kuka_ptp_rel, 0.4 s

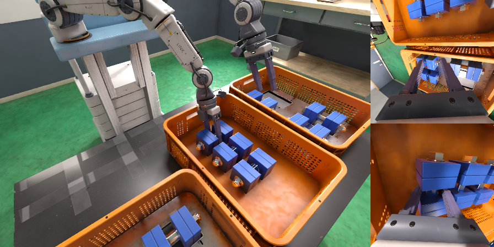R joints -30 78 63 -27 23 143, 834 88 34, 36 0 -93, 93 1 36, 46. L joints 9 48 93 0 9 80, 873 275 211, 50 8 -86, -87 5 -50, 46. Torso joints 730. Camera 1148 -256 551, -60 41 -69, 58 81 -3

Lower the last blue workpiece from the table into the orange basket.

R: PTP_REL {A1 -0.59, A2 -9.28, A3 9.48, A4 -0.54, A5 -0.01, A6 1.08}
